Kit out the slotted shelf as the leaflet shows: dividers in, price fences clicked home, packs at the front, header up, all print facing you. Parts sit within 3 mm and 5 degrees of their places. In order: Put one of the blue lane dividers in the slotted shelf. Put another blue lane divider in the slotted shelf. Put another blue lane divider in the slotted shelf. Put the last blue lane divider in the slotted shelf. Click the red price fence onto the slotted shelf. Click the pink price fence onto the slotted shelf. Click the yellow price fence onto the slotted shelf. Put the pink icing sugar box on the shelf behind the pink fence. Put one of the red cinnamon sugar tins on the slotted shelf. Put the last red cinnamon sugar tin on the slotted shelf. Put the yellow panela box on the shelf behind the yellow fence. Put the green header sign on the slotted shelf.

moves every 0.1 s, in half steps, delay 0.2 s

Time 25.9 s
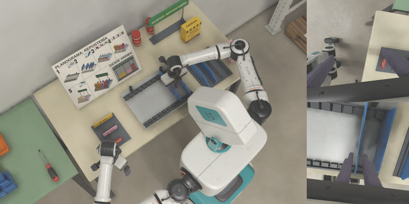C567 R519936459499600500582501557024e592864471 L449914351501600500420500560128e447862277

R555466537
R572500548
R581522553
R585534553
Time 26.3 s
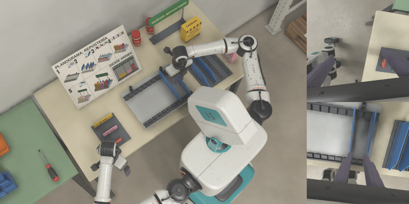C567 R527923464499600500582501557030e600857472 L449914351501600501420500560128e447862277

R583536553
R581534555
R581534555
R579532551
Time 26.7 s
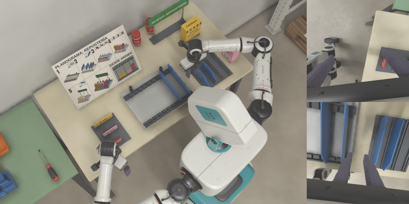C567 R544929476499600500582501557030e618861471 L449914351501600501420500560128e447862277

R574528548
R561520537
R542514524
R521508514
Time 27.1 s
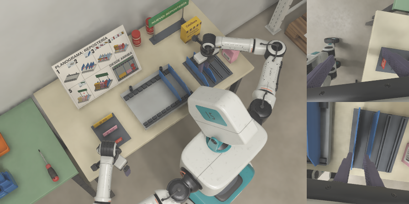C567 R561936487499600500582501557030e633864467 L449914351501600501420500560128e447862277

R507502505
hold
hold
R500500500
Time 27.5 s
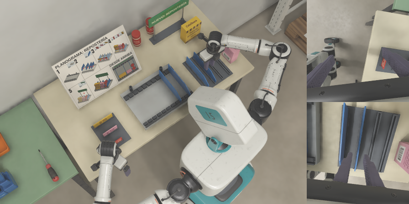C567 R567938490499600500582501557030e637864465 L449914351501600500420500560128e447862277

R500502500
R500512500
R502526498
R502542498e498500502
R502550498e498504500
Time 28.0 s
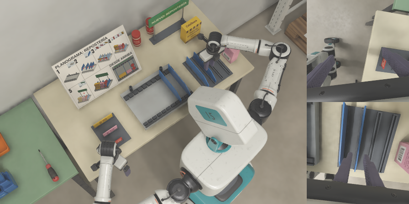C567 R567940490499600500582501557030e637865465 L449914351501600500420500560128e447862277

R502542500
R502530500
R500516500
hold
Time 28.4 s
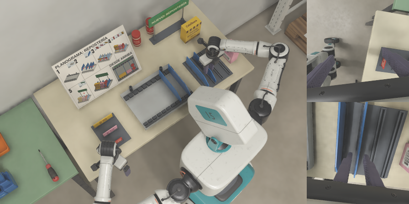C567 R568949490500600500582501557030e636866466 L449914351501600500420500560128e447861277

hold
R500498500500500500470
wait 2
R500500500
hold
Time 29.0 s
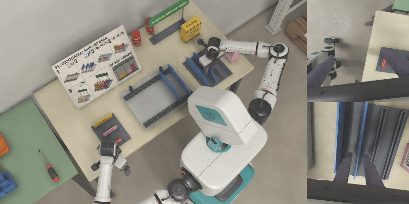C567 R568950490499600500582501557030e636866466 L449914351501600500420500560128e447861277

hold
R500498500
R500488502
R500472502
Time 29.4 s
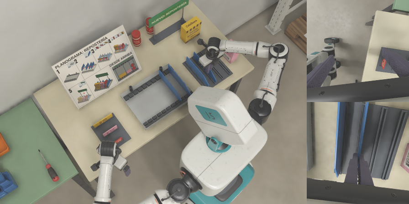C567 R568950490499600500582501557003e636866466 L449914351501600500420500560128e447861277

R498448500
R493428495
R479416486
R462416475
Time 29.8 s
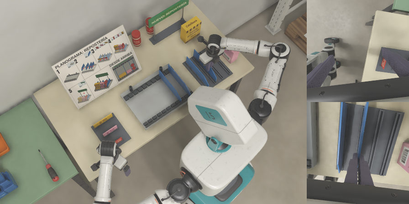C567 R567942490499600500582501557003e636865465 L449914351501600500420500560128e447861277

R441432463
R423452450e438480522
R415470443e428478520
R413482441
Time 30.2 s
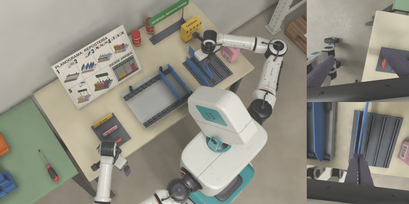C567 R557926484499600500582500557003e631861468 L449914351500600500420500560128e447861277

R410490440
R409494442500500502500
R409498444
R409498444
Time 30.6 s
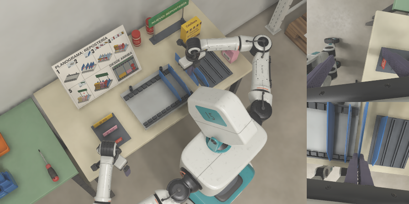C567 R538922471500600500582500557003e614858471 L449914351501600500420500560128e447862277

R411504444
R415514445
R421530447e416506483
R425546450
